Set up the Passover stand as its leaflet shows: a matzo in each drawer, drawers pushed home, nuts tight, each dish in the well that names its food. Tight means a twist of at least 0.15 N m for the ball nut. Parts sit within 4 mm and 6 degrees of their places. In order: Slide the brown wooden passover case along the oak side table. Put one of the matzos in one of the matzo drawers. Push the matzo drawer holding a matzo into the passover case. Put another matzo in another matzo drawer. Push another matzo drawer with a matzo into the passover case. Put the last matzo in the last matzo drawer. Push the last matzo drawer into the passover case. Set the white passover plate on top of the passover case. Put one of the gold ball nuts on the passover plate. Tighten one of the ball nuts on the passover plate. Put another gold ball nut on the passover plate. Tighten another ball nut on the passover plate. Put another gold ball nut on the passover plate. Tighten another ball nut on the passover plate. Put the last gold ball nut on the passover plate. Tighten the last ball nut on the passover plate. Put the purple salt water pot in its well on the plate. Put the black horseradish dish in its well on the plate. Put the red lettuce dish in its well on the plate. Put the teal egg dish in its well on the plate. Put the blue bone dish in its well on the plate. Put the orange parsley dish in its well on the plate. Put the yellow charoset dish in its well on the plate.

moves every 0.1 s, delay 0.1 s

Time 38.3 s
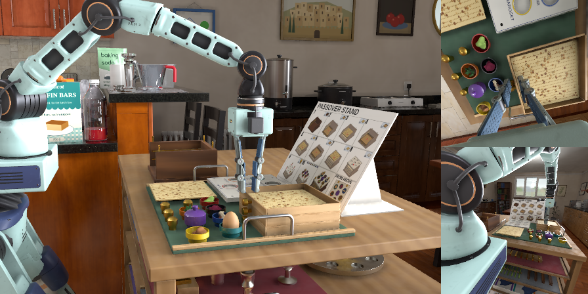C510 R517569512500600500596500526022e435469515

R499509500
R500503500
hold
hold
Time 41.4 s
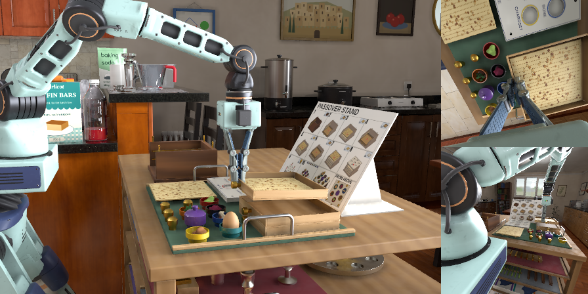C510 R507561521501600499597499526003e425467500

R462478536501499500500
R462478538e474470510
R462479539e475473512
R463481539501500500500e475474515
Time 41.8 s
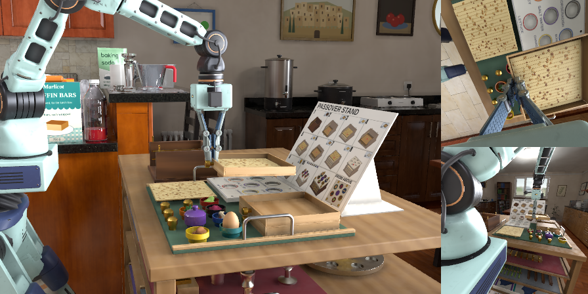C510 R492553535502600500596498527003e415456503

R463481540e474475518
R462481542e475477521
R463483542
R463486543
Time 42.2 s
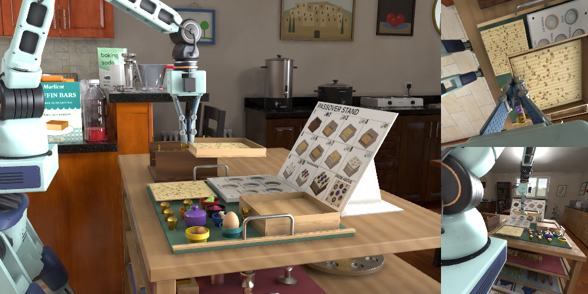C510 R475546552503600500596498527003e404445511

R462489545501500500500
R462493546
R462496547501501500500e480487525
R463497547e483490524
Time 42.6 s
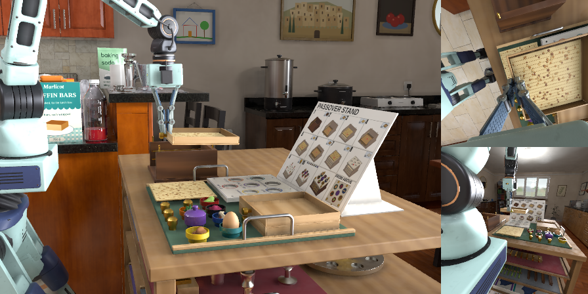C510 R458542572503600500596497527003e393437523

R464498547501500499500e484492524
R463498548501500499500
R463497548
R463497546e492497518
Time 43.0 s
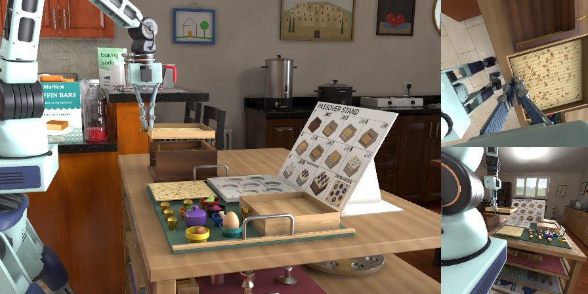C510 R442541592504600500597496526003e386433534

R462497545501500500500e492497518
R460498543e487497522
R458498542501500499500e491498518
R458498540e500500512
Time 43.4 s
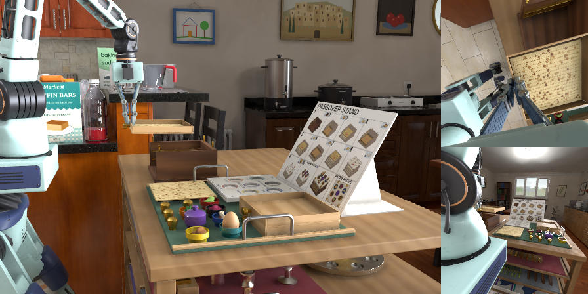C510 R422540613504600500597496525003e379431545

R459499536e502501511
R459502533501499500500e508502511
R460509529
R461516525501499500500
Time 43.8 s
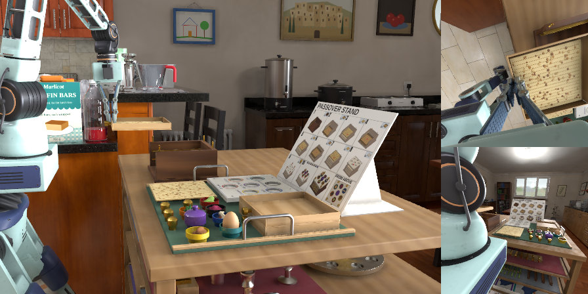C510 R406541625505600500596495526003e381431549

R465528519501498500500
R470539512
R479549502501499500500
R487554494501498500500
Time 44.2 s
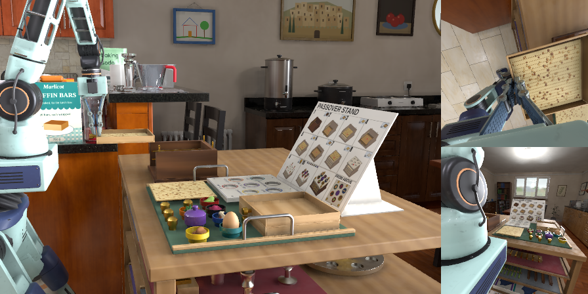C510 R392555632505600500596495528003e393435558

R492552490
R495545490501499499500
R497533492
R498522495
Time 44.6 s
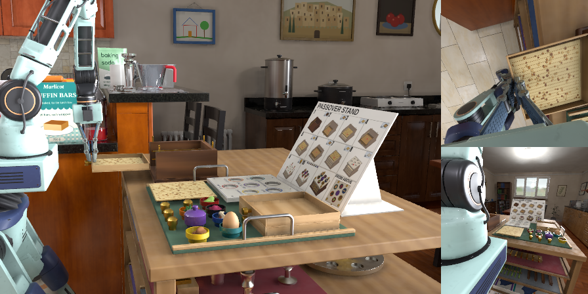C510 R388577628505600501595495530003e401441570

R499511497
hold
R500499500
hold
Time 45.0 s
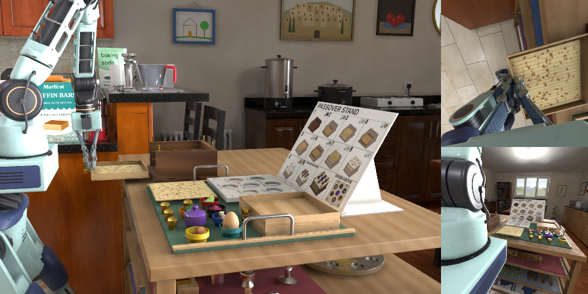C510 R388581627505600501595495529004e402443574

hold
hold
R507499501
R513500503499499499500
R512500503
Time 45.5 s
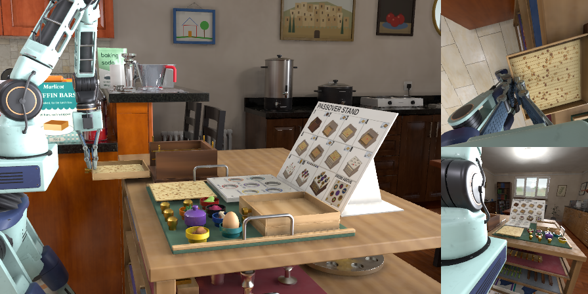C510 R390581628505600501595494530003e403443574

R508500501500500499500
R504501501
R503503501
R504503501e505504502
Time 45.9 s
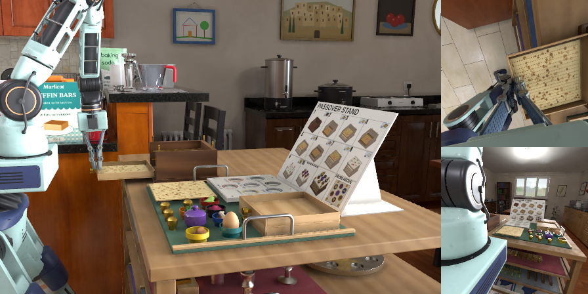C510 R393582628506600501595494530003e405444574

R505501500500500499500
R505500498
R503499496
R504499497
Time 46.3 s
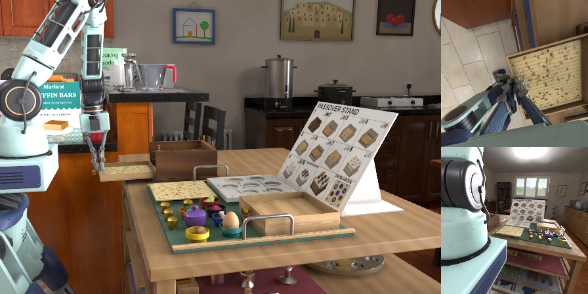C510 R395582628506600501595494530003e406445574

R506499500
R509500503500501499500
R511500506500503499500
R513500509500504499500
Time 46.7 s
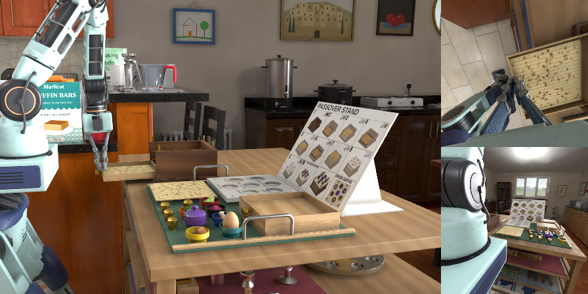C510 R398582629506600501595494529003e408445574

R513500509500504500500
R508499506
hold
R500499500500500499500
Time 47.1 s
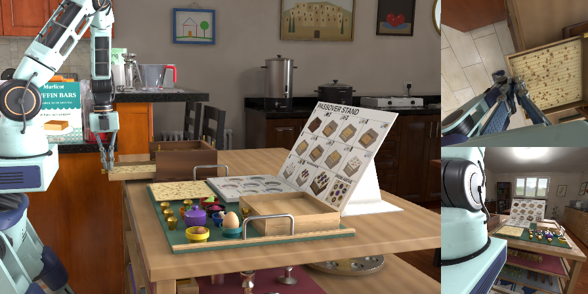C510 R402582632506600501596494526003e410447575

hold
hold
R510499503
R521499507500501499500
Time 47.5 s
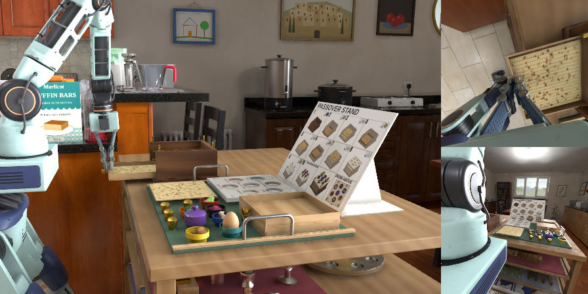C510 R402582632506600500596494526003e410447575

R533499511
R540499513
R543499513
R542499513
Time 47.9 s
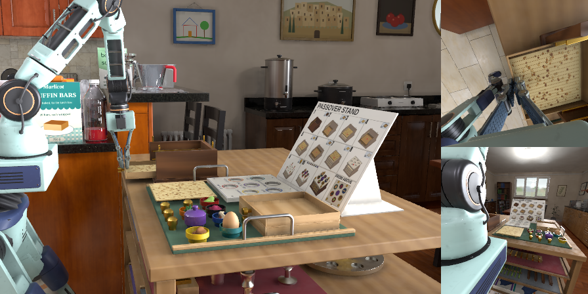C510 R420582637506600500597494524003e418452574

R542500512
R539500511e518514497
R531500508e514512498
R521499506
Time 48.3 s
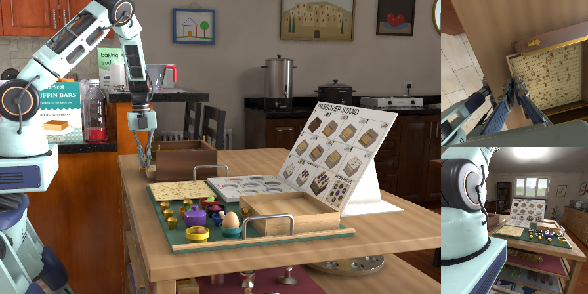C510 R434582641506600500597494525003e424457573

R515499505
R512500504501500499514
R507500502501500500505
R502500501
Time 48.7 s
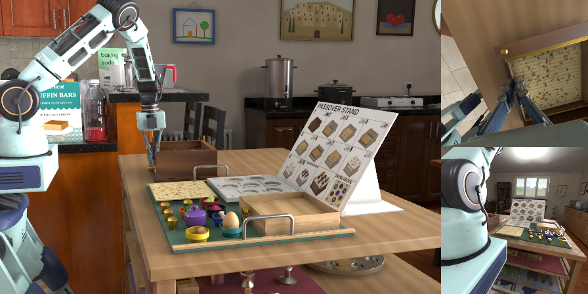C510 R441582643506600500597494525008e428460573

hold
hold
R501500500
R502500500
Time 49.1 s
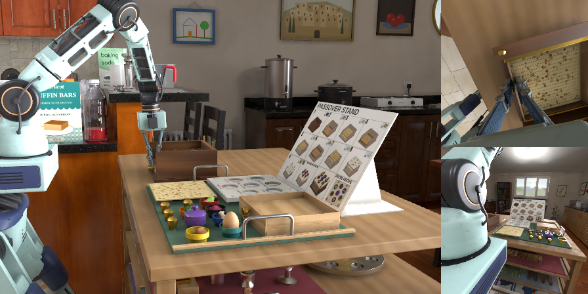C510 R441582643506600501597494525011e428460573

hold
R500500499
hold
hold
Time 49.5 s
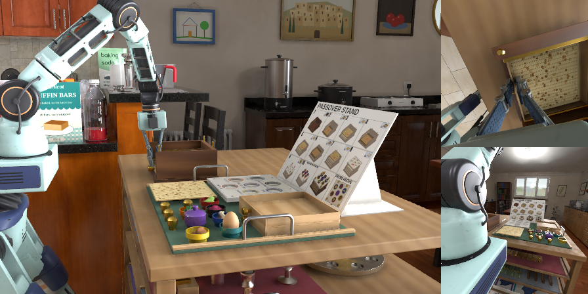C510 R441582643506600501597494525011e428460573

hold
R501492500
R504485498
R515485494500500502500
R527489489500500503500
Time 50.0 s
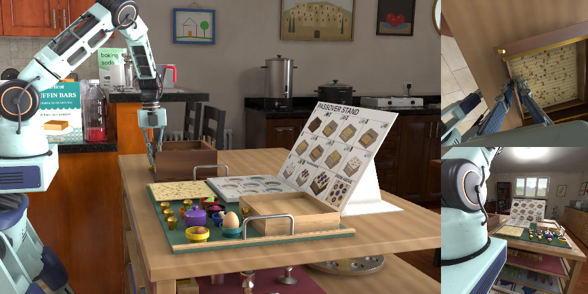C510 R441579642506600501597494525012e427459571

R527495489499500504500
R518498493499500503500
R509500497
hold
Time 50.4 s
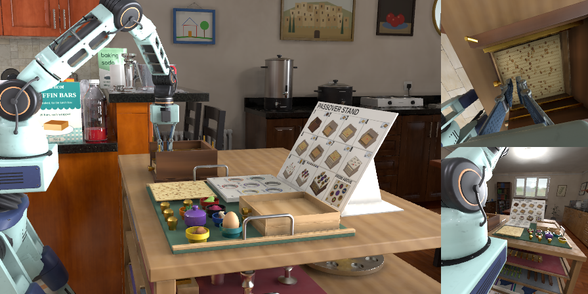C510 R452576639501600500597499525011e431461566

hold
hold
R500509501
R500518501
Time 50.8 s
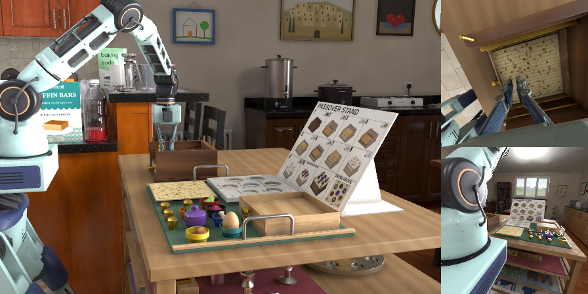C510 R452576638501600500597499525011e432461566

R500519500
R500513500
R500506500
hold
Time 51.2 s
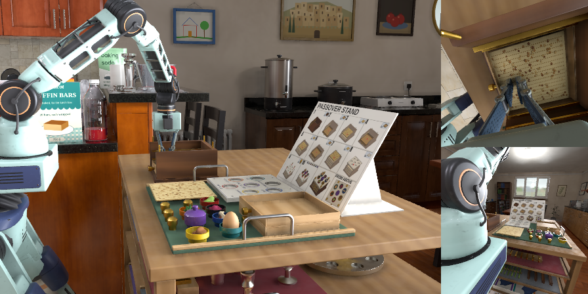C510 R453583638501600500597499525011e434464568

hold
R500503500
R501502501
hold
R503502502
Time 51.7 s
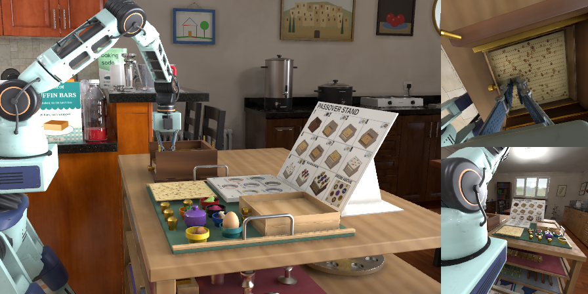C510 R453583639501600500597499525011e434464568

R503502502
R503501501
R502494500
R502485500
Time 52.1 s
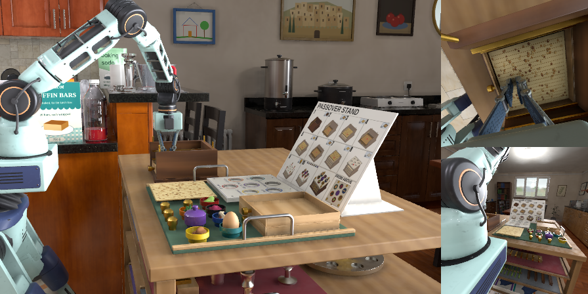C510 R454583639501600500597499525011e434465569

R500479500
R499480500
R500489500
hold
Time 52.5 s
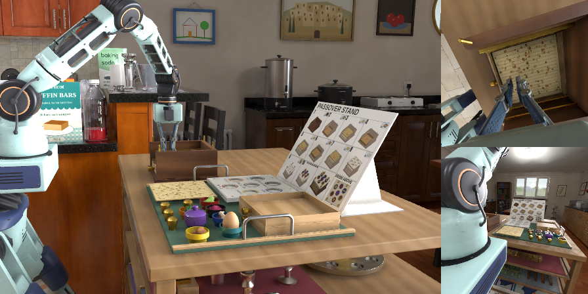C510 R454574639501600500597499525011e431461566

R500500500
hold
R500498500
R500488500e499497494
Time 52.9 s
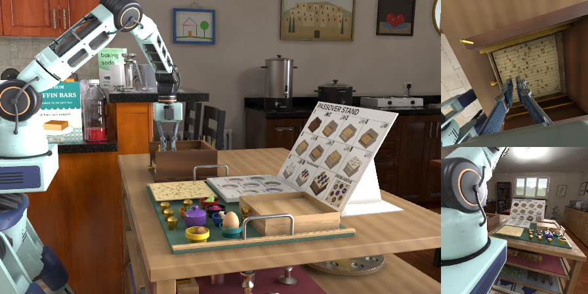C510 R454574639501600500597499525011e431461566

R500475499500501500505
R501462495500502500500
R503457489500506500509
R507466472500516500500
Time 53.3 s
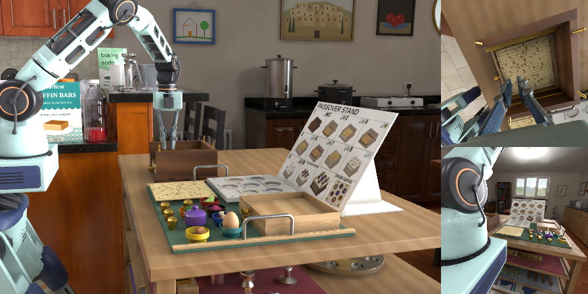C510 R454562638501600500598499522018e428457563

R510481455500526501509
R513491446500533501500
R514495444500537500512
R513497445499539500500
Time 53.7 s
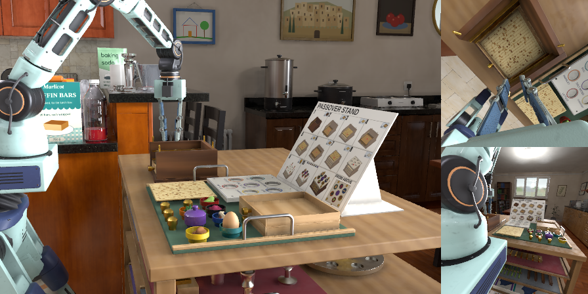C510 R460554615501600500597499474035e416444549

R511499447499540501512e481488483
R512504449500540501500
R514510448500540500506
R513519449499535500500
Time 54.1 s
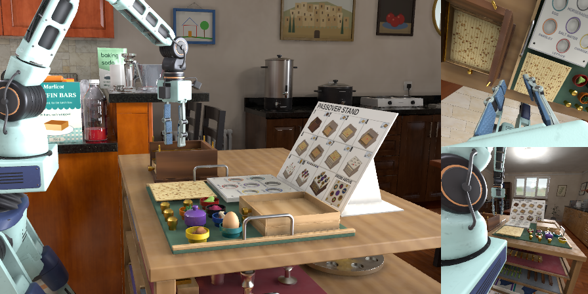C510 R465555592501600500564500423050e408440543

R511528451499529500500
R510534454499522500500
R510535458499516500500
R508528469500511500500
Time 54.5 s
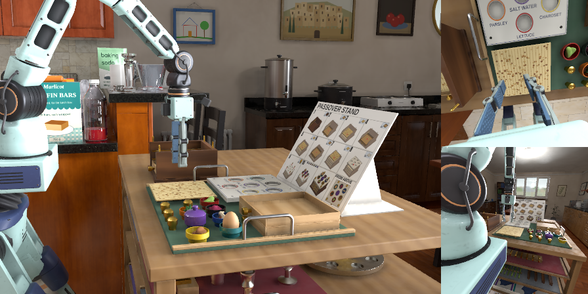C510 R470567574500600499536499407050e410441540

R505519478500508500500
R502509489499504499500
hold
hold
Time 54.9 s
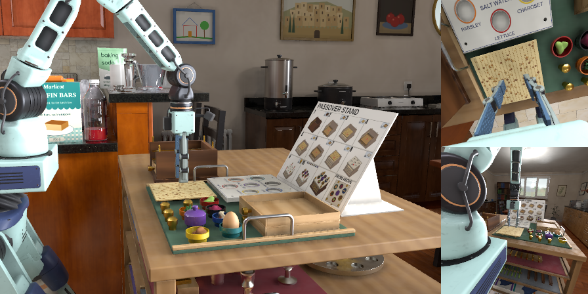C510 R471574566500600499526499403050e415444537

R500499500500500500500
hold
R500501500
R500510502
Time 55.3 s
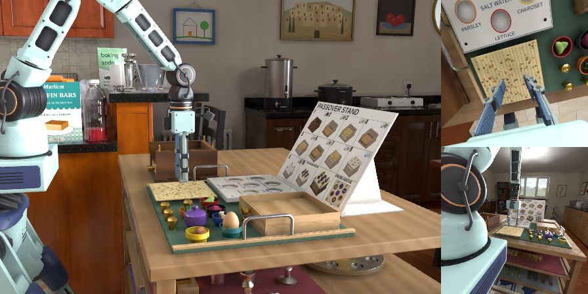C510 R471574567500600499526499403050e415444537

R500519502
R500521502500501500500
R500516501e511508499
R500508500
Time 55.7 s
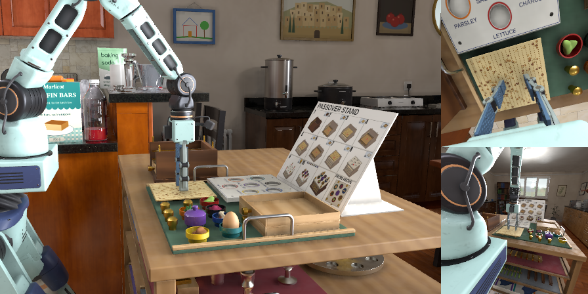C510 R471581567500600499526499403050e419447538

hold
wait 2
R499501500
R492501503
R483501507
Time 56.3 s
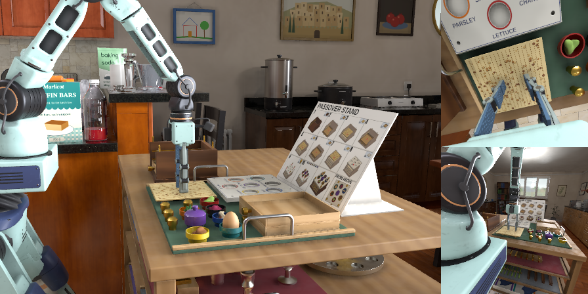C510 R471582567500600499525499403050e420448537

R478502509
R478502511
R482502515
R488501520
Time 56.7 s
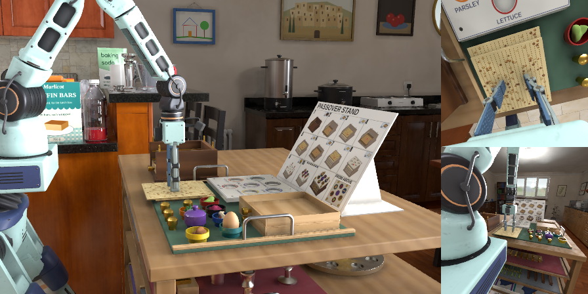C510 R464582571501600499525499403050e416445540

R493501521
R496501519
R498501512
hold
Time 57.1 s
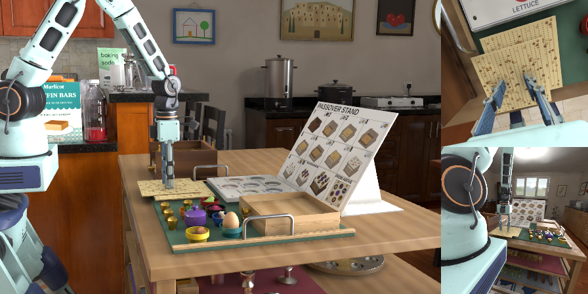C510 R460582579500600499525499403050e416444544

hold
hold
R499491502499499499497
R496480505497499498492
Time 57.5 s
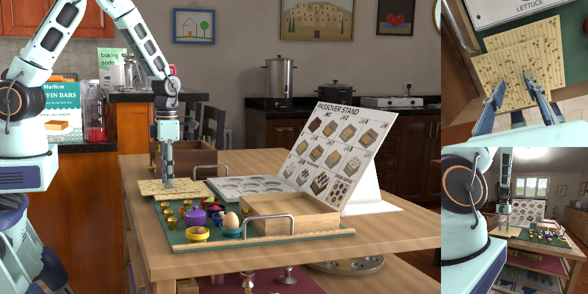C510 R460582580500600499526499403050e416444545

R490467512490499494500
R484460519482497489490e464483529
R479461527475496486500e472491535
R476470531471496484488e490503543
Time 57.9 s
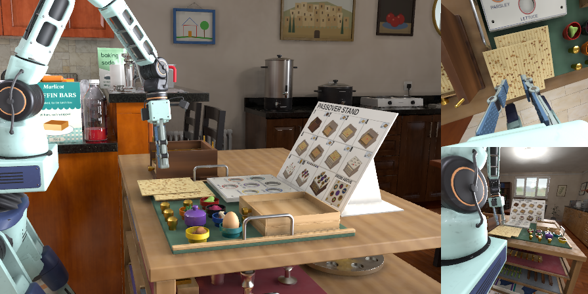C510 R454567586513597480528477407033e404438552

R475489533470496482500e511519558
R474507534469496482496
R480526526475497486500
R488540517483498490500
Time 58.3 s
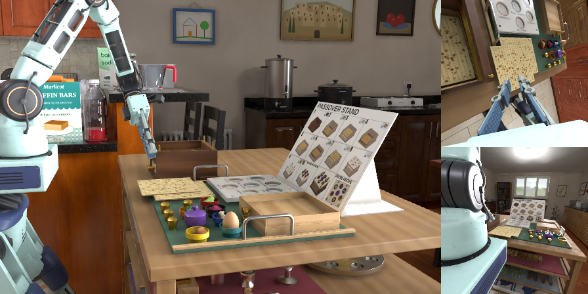C510 R443565600537574444521435427023e406445576

R493539508489498494500
R496527504494499496500
R497514501498499498500
R499505500
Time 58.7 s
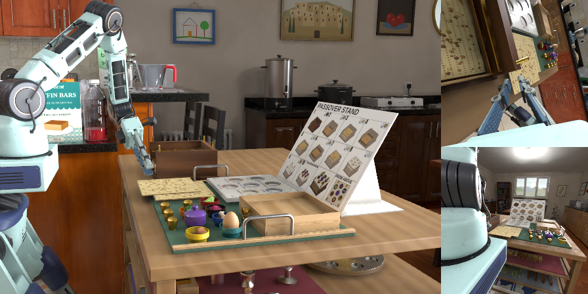C510 R440579604544561434516423438023e411463598

hold
hold
R501505497
R502511493
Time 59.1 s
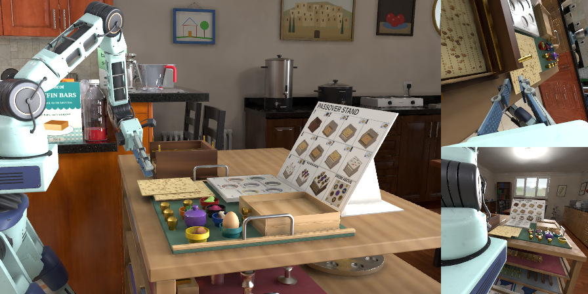C510 R440579604544562435516423438023e411464599

R503511491
R503508491
R502506492
R502505493
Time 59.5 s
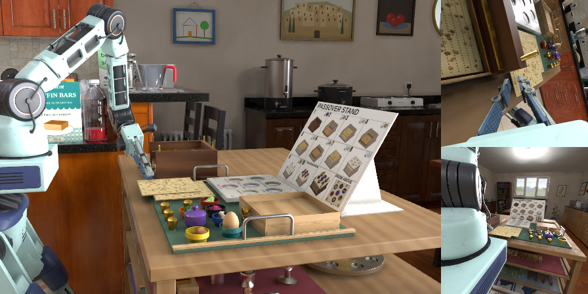C510 R442584600544561435516423438023e413465599

R501503496
hold
hold
R500500500499500500477
hold
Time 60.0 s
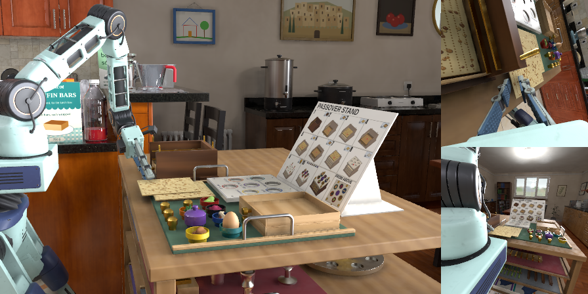C510 R442585598544561435516423438023e413466599

hold
hold
hold
hold
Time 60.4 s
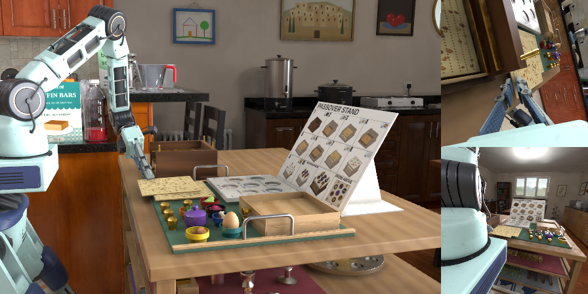C510 R442585598545561434516422439011e413466600

hold
hold
R500496500
R500491500500500500500
